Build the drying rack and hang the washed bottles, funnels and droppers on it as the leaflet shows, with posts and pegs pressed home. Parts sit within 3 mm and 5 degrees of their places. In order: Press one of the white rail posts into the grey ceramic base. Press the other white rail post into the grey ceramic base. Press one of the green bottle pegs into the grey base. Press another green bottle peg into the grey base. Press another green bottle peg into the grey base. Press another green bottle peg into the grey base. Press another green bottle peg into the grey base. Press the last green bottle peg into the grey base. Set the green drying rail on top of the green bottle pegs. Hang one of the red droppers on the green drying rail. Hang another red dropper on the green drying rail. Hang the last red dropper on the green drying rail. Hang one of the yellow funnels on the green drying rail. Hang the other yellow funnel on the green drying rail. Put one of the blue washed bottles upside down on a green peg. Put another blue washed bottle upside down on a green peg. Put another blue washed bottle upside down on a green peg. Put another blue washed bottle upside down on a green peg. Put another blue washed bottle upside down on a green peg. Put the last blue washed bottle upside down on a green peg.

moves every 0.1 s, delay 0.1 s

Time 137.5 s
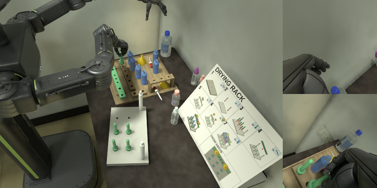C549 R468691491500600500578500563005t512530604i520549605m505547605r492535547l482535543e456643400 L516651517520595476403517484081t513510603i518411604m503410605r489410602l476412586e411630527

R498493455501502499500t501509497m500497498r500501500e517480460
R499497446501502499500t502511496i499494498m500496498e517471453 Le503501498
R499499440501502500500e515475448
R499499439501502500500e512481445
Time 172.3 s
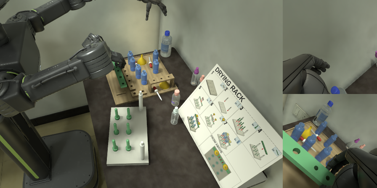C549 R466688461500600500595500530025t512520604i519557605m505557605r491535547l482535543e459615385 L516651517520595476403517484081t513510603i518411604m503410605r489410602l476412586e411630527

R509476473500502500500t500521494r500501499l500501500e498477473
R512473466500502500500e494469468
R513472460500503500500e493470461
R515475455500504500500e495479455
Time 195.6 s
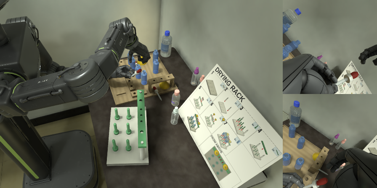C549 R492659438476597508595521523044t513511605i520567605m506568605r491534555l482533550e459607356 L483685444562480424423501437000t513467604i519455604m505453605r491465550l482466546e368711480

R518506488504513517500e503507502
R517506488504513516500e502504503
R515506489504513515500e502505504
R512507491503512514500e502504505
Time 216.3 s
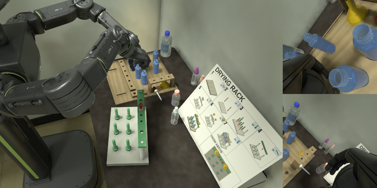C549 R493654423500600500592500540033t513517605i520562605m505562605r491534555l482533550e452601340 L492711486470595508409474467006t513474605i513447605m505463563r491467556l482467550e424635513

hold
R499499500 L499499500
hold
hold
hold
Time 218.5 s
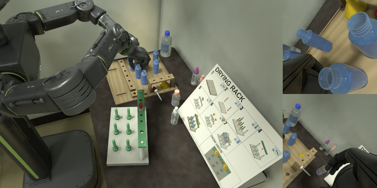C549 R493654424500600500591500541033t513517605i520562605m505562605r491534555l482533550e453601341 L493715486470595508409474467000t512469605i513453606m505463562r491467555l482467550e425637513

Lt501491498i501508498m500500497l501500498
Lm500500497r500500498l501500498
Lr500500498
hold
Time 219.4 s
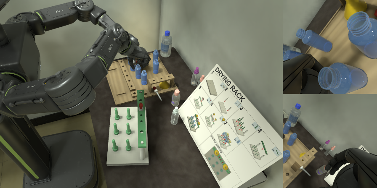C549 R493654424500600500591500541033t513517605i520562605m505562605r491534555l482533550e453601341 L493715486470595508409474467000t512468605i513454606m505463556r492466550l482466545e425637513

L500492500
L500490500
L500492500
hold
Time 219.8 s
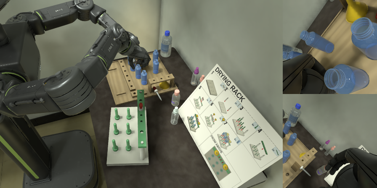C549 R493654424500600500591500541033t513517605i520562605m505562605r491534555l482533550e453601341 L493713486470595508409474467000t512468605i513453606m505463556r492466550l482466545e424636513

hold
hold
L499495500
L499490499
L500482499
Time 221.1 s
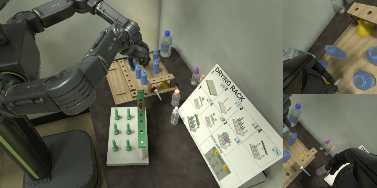C549 R493654424500600500591500541033t513517605i520562605m505562605r491534555l482533550e453601341 L494693486471595508409475467000t512468605i513453606m505463556r492466550l482466545e423626514

L500482499
L500490499
hold
hold
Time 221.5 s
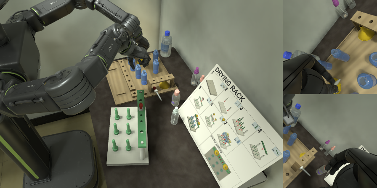C549 R493654424500600500591500541033t513517605i520562605m505562605r491534555l482533550e453601341 L494686485470595508409474467000t512468605i513453606m505463556r492466550l482466545e422621514

hold
L499499499501501499500
L499498498502503497500t502492497r500499499
L498497496504505495500
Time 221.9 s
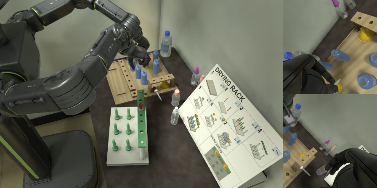C549 R493654424500600500591500541033t513517605i520562605m505562605r491534555l482533550e453601341 L494686485471595508409475467000t512468605i513453606m505463556r492466550l482466545e422621513

L498496494505507494500
L497496491507510491500
L497495489508512489500
L497495489509514488500
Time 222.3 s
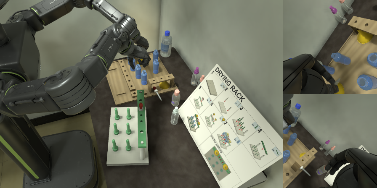C549 R493654424500600500591500541033t513517605i520562605m505562605r491534555l482533550e453601341 L494685483480596517405484475000t513468605i513453606m505463556r492465549l482466545e421619514

L497495489510515487500
L497495488510516486500
L497495487510516486500
L498494487510516486500e497496501
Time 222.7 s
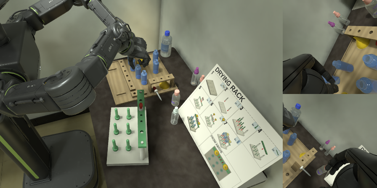C549 R493654424500600500591500541033t513517605i520562605m505562605r491534555l482533550e453601341 L494683480499595530400502491000t513467605i513453606m505463556r492465549l482466545e420618516

L498495488511516486500e498496501
L497495489511516486500
L497495489510516486500
L497495489510515486500
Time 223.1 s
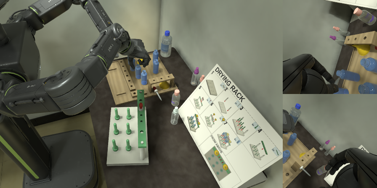C549 R493654424500600500591500541033t513517605i520562605m505562605r491534555l482533550e453601341 L495681476521589540402518511000t513467605i513453606m505463556r492465549l482466545e419617516

L497495489510515486500
L497495489511516486500
L497495489511516486500
L497496489511516486500t499495498e498505503
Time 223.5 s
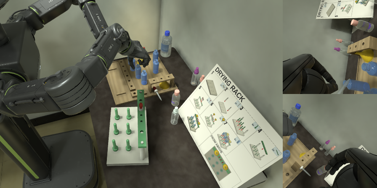C549 R493654424500600500591500541033t513517605i520562605m505562605r491534555l482533550e453601341 L495679473542579545410531531000t514465604i514456605m505463556r492465549l482466545e418618518

L498496489510516486500
L498496489510516486500e496513507
L497497489510516486500t500495499e495520510
L496498489511516486500e495522510
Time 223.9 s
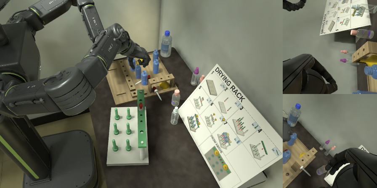C549 R493654424500600500591500541033t513517605i520562605m505562605r491534555l482533550e453601341 L495678469562565544423539551000t513465604i514456605m505463556r492465549l482466545e417620519

L495500488510516485500e495524510
L494502487510516485500e494526510
L493503486510516485500i501506498e495524508
L492504486511516486500e496521505
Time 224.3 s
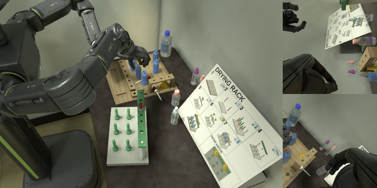C549 R493654424500600500591500541033t513517605i520562605m505562605r491534555l482533550e453601341 L494677465579548538441543569000t513465604i514456605m505463556r492465549l482466545e415628523

L493504485511516486500e496521505
Re501500501 L493504485511516486500e494523506
L494503485510516486500
L494504486510516486500
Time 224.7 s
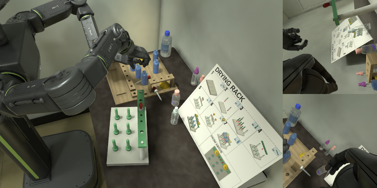C549 R493654424500600500591500541033t513517605i520562605m505562605r491534555l482533550e453601341 L492678460592530527462541583000t513465604i514456605m505463556r492465549l482466545e413635525

L495503486510516485500
L495504486511516486500e497514502
L496503486511516486500e496516502
L496503487511516486500
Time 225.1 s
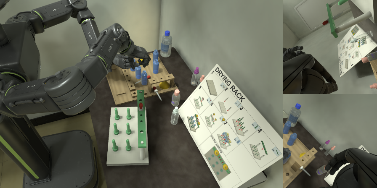C549 R493654424500600500591500541033t513517605i520562605m505562605r491534555l482533550e453601341 L491679454599512512485535593000t513465604i514456605m505463556r492465549l482466545e412640526

L495503487510516486500
R498500503 L494503486511516486500
R497499507 L495503486511516486500
R496499514 L495502486510516486500
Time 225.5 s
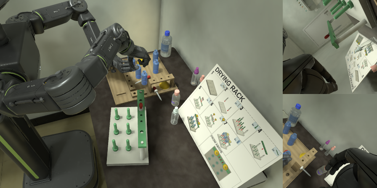C549 R493654425500600500591500541033t513517605i520562605m505562605r491534555l482533550e453601341 L490679449600495494507523597000t513465604i514456605m505463556r492465549l482466545e411644526

R495498520 L496502487510515487500e505504495
R494498527 L496502489508513489500
R493497532 L497502492507510491500
R493498532 L497501494505507493500
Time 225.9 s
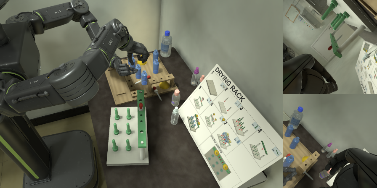C549 R492653432499600500591501541033t513517605i520562605m505562605r491534555l482533550e454600347 L489680445596482476526510596000t513465604i514456605m505463556r492465549l482466545e413644524

R494498528e502496528 L498500496504505496500
R495498521 L498500497502503498500
R496498514
R497499508
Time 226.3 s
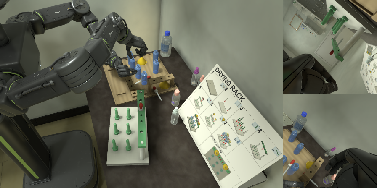C549 R490653441500600499591501541033t513517605i520562605m505562605r491534555l482533550e455599356 L488680443593479470532505595000t513465604i514456605m505463556r492465549l482466545e414644523

hold
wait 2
Li501505498
Lt499500500i500498500m500501503
Lt499515503i500483503m499499520r500500501
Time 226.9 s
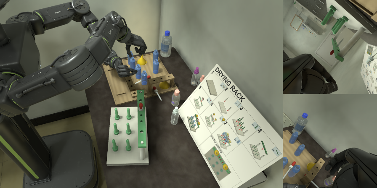C549 R490653443500600500591500541033t513517605i520562605m505562605r491534555l482533550e455599358 L488680443593479470532505595000t513465604i514456605m505463556r492465549l482466545e415644523

Lt500526503i501469502m498485540l500500501
Lt500541498i503464499m500456543r500500502l501501502
Li505474497m501448527r500502503l501502503
Lt500520496i505485497r500502503
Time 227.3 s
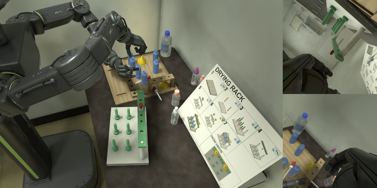C549 R490653443500600500591500541033t513517605i520562605m505562605r491534555l482533550e455599358 L488680443593479470532505595041t513490607i515426608m504448597r492465551l482466546e415644523

Lr500501503
Ll500500501
hold
R499499498 Lt500493501i500503500m500502499r500499501l500499502
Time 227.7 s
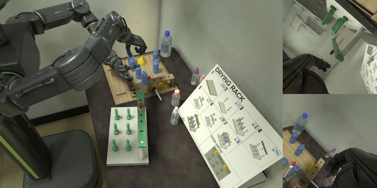C549 R490653443500600500591500541033t513517605i520562605m505562605r491534555l482533550e455599358 L488680443593479470532505595081t512510603i520412605m505411606r492467554l483468549e415644523

R499499495 L500499500500500501500t500487501i500509500m500508499l500499501
R499499489 L500498501500499503500t500485501i500511500m500512500
R498500480500499500500 L501498503500498507500t500488500i500508499m500513500
R497500471 L502497504499497510500t500488500i500509500m500513501
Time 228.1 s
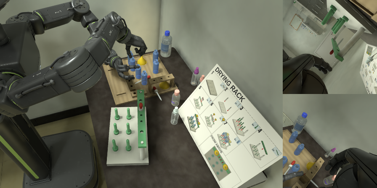C549 R490653441500600500591500541033t513517605i520562605m505562605r491534555l482533550e455599357 L488680444594481471531506595062t513496605i519423605m505421605r492466555l482467550e414644523

R497500461500498500500 L503497506499496514500t500487500i500512500m500512500
R496499453500498500500e490504455 L505496507498494517500t500493500i500511500m500512500
R496499446500497500500e486506449 L506496509498493519500t500496500i500510500m500505500
R495498442e482509445 L506495509498493521500t500497500i500505500m500505500
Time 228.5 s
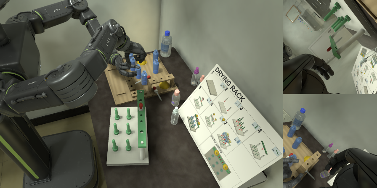C549 R489653428500600500590500543033t513517605i520562605m505562605r491534555l482533550e453600345 L490680446597496476524512596036t513484605i519436605m505437605r492466555l482467550e413641525

R495497440500497501500e479513444 L506495510498493521500t500497500i500504500m500504500
R495496439500497501500 L505495509498493522500m500502499
R495497438499497501500 L506496509498493522500t500495499i500504499m500503499r500500498l500500498
R494498438499497500500 L506496510498493522500t500499500i501500500m500501500r500500501l500500501e499480500
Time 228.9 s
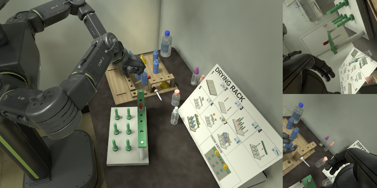C549 R488652408500600501589500546033t513517605i520562605m505562605r491534555l482533550e446603326 L492679450597520484512519597028t513481605i519441605m505440605r492466555l482467550e410636527

R494499438499497500500 L507496510498493522500r500500501l500500501e501478498
R494499439500497500500 L507496510498493522500i500498500e502475496
R495501440499497500500 L507495510498493522500e503474494
R495505441499497501500 L507496510498493522500e504473492
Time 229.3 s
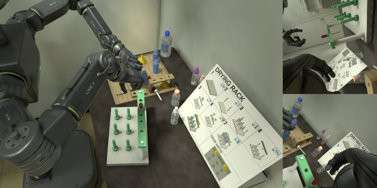C549 R486652387500600501587499549033t513517605i520562605m505562605r491534555l482533550e435612308 L495679453589544490499523597027t513480605i520441605m505441605r492466556l482467550e410629527

R496510443499497501500 L507495511498493522500e505473490
R495516444499497501500 L507496511498493522500
R494519443499497500500 L508495511498492522500
R492520443500496500500 L507496511498492522500
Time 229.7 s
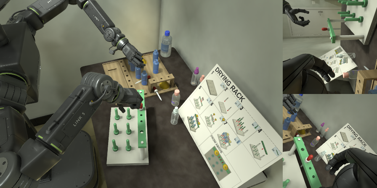C549 R485656368500600500586500552033t513517605i520562605m505562605r491534555l482533550e423625297 L497679457576565496486523596027t513480605i520441605m505441605r492466556l482467550e411621524

R491519443500496500500 L508496512498492522500
R491519444 L508498512498493522500
R491518447499497500500 L509502512498493522500
R492517451499497500500 L509506512498493522500
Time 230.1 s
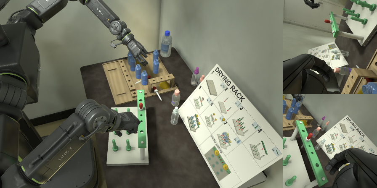C549 R483662348500600501583500555033t513517605i520562605m505562605r491534555l482533550e409638291 L500679461557582500472520594027t513480605i520441605m505441605r492466556l482467550e413614520

R493515457499497500500 L509510512498493522500
R494512464 L509513513498492522500
R496508474 L509514513498493521500
R497504483499499500500 L508514514498493521500
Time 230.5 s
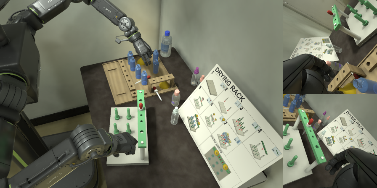C549 R481668334500600501582500558033t513517605i520562605m505562605r491534555l482533550e399645289 L502683465534594501459513590027t513480605i520441605m505441605r492466556l482467550e418614516

R498501491 L508514514498493521500
L507514513498493520500
L506515510499494517500
L505517508499495513500e514522488
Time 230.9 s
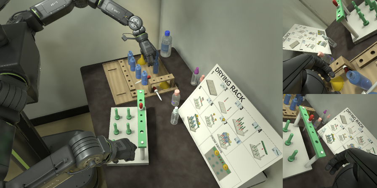C549 R481668330500600500581500559033t513517605i520562605m505562605r491534555l482533550e397647289 L505688469510600500450505587027t513480605i520441605m505441605r492466556l482467550e424618510

L503522505500497508500
L501528504
L500532502
L499533500
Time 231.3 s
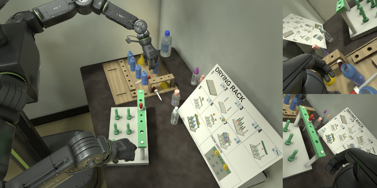C549 R481668330500600500581500558033t513517605i520562605m505562605r491534555l482533550e397646289 L506696471500600500447500585027t513480605i520441605m505441605r492466556l482467550e428625507

L499533499
L498530500
L498524500
L498517501
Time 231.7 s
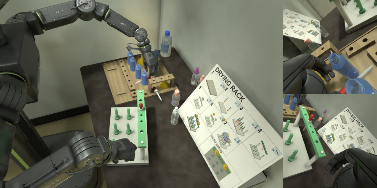C549 R481668330500600500581500558033t513517605i520562605m505562605r491534555l482533550e397646289 L506707470500600500447500585027t513480605i520441605m505441605r492466556l482467550e429633506

L499509501
hold
L499501500
hold
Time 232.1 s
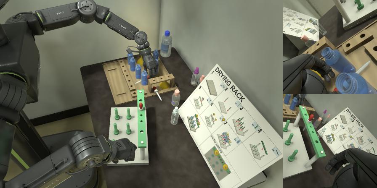C549 R481668330500600500581500558033t513517605i520562605m505562605r491534555l482533550e397646289 L506711470500600500447500585027t513480605i520441605m505441605r492466556l482467550e429636505

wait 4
L498499501
R499499502
hold
L499499501
L499499501
hold
hold
L497503502500498500500t500497500
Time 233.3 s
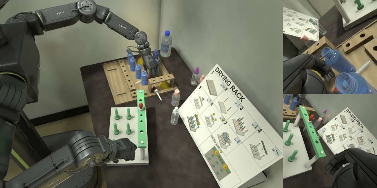C549 R481668331500600500581500558033t513517605i520562605m505562605r491534555l482533550e397646289 L505711471500600500447500585027t513480605i520441605m505441605r492466556l482467550e429636505

L496507503499496500500t501493499i500502500m500503500r500500498l500500498
L495509503499496500500t500498500i500500501m500501500r500501500l500500499
L496510503t500501500i500501500l500500501
L497509502500499500500r500500501l500500501
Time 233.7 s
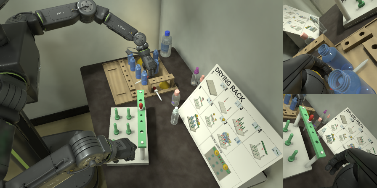C549 R481668331500600500581500558033t513517605i520562605m505562605r491534555l482533550e397646289 L505713471500600500444500583022t513476604i520441606m505443605r492467555l482467549e429636506

L498508501
L499505500t500501500
hold
L500501501
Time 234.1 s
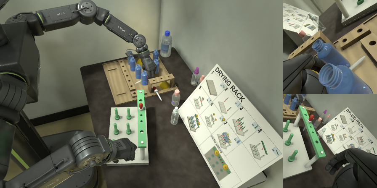C549 R481668331500600500581500558033t513517605i520562605m505562605r491534555l482533550e397646289 L504716471500600500444500583024t513479604i520442605m505442605r492466556l482467550e429638506

L499500501
hold
hold
hold
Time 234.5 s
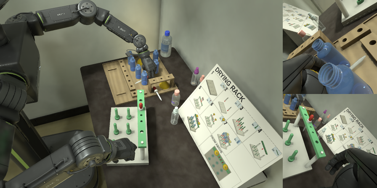C549 R481668331500600500581500558033t513517605i520562605m505562605r491534555l482533550e397646289 L504716471500600500444500583024t513479604i520442605m505442605r492466556l482467550e429638506

Lt500498500i500502500m500503500
Lt500495500i500504500m500505500
Li500504500
Lt500495500i500504500m500505500
Lt500495500i500504500m500505500
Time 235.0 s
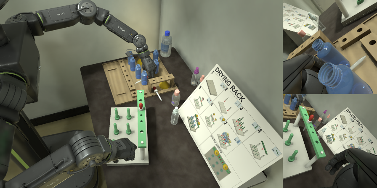C549 R481668331500600500581500558033t513517605i520562605m505562605r491534555l482533550e397646289 L504716472500600500444500583016t513475605i520446605m505447605r492466556l482467550e429638506

Lt500495500i500504500m500505500
Lt500494500i500504500m500505500
Lt500499499i500505500m500500499
Li500505500m500500499
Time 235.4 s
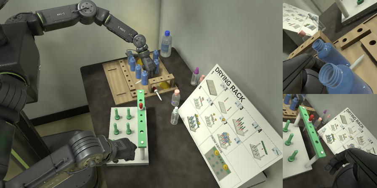C549 R481668331500600500581500558033t513517605i520562605m505562605r491534555l482533550e397646289 L504715472500600500444500583011t513473606i520450605m505451606r492466556l482467550e429638506

hold
Lt500492498i500501499m500504499r500500499l500500499
Lr500500498l500500498
Lt501492499r500500497
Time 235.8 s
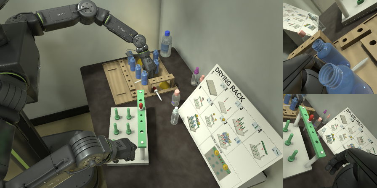C549 R481668331500600500581500558033t513517605i520562605m505562605r491534555l482533550e397646289 L504716471500600500444500583010t513473604i520452606m506450605r492466555l482467550e429638506

Ll500500498
hold
hold
hold
L499495500
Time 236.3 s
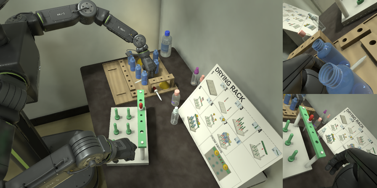C549 R481668331500600500581500558033t513517605i520562605m505562605r491534555l482533550e397646289 L504716472500600500444500583010t513472605i520451605m506450606r492466553l482467547e429638506

L499490501
L500484502
R498499500 L499480502i499503499r500499499
L499475502
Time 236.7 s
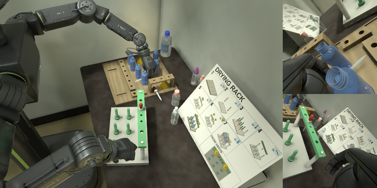C549 R481668331500600500581500558033t513517605i520562605m505562605r491534555l482533550e397646289 L505712472500600500444500583010t513472605i520451605m506450606r492466553l482467547e429636507

L498469501
L498461502
L498455501
L496453495501502496500
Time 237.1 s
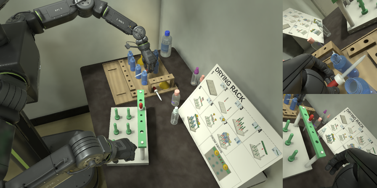C549 R481669331500600500581500558033t513517605i520562605m505562605r491534555l482533550e397646289 L504702472500600500444500583010t513472605i520451605m506450606r492465552l482467547e427630508

L494456487501504492500
L490463477502507486500
L488469469503509482500
L487473465503510479500
